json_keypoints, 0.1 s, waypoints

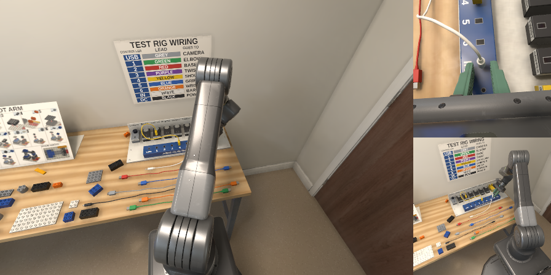R 608 -147 58, 1 63 -78, 100 -1 0, 24. Base. Head -12 44. Camera -87 -18 755, 70 -15 -70, -21 -98 0
{"arm": {"points": [606.7, -222.6, 150.7, 585.5, -146.7, 57.6, 629.8, -147.1, 57.7]}, "base": [0.0, 0.0, 0.000], "head": [-0.209, 0.769]}

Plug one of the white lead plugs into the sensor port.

{"arm": {"points": [607.0, -221.5, 149.1, 587.4, -146.1, 55.7, 627.2, -146.4, 55.5]}, "base": [0.7, -0.6, 0.000], "head": [-0.207, 0.767]}
